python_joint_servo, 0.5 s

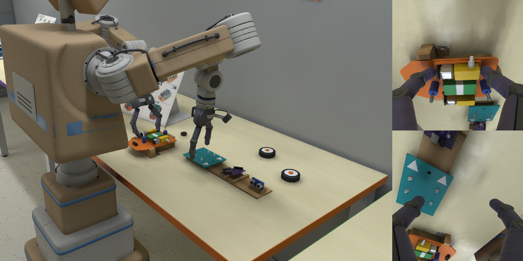R joints 116 30 -121 119 -59 12 -30, 340 -204 91, -4 9 -99, -89 -45 -1, 99, tips 0 -58 146, 0 57 147. L joints 99 21 -107 116 -60 -3 4, 325 89 55, 1 -25 -97, 100 0 0, 67, tips 0 43 146, 0 -41 147. Torso joints 422. Base. Camera -373 -1062 613, 58 72 -38, 78 -63 1
right.servo_j([2.028, 0.522, -2.112, 2.076, -1.029, 0.201, -0.526])
right.gripper.move(0.099)
right.move_thumb(0.000, -0.058, 0.146)
right.move_index(0.000, 0.057, 0.147)
left.servo_j([1.727, 0.362, -1.868, 2.030, -1.043, -0.047, 0.075])
left.gripper.move(0.067)
left.move_thumb(0.000, 0.043, 0.146)
left.move_index(0.000, -0.041, 0.147)
torso.move(0.422)
base.move(0.000, 0.000, 0.000)

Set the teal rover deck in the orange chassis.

right.servo_j([1.995, 0.218, -2.227, 1.668, -0.962, 0.415, -1.425])
right.gripper.move(0.123)
right.move_thumb(0.000, -0.071, 0.146)
right.move_index(0.000, 0.070, 0.147)
left.servo_j([1.839, 0.538, -1.851, 2.203, -1.119, 0.025, 0.153])
left.gripper.move(0.075)
left.move_thumb(0.000, 0.047, 0.146)
left.move_index(0.000, -0.046, 0.147)
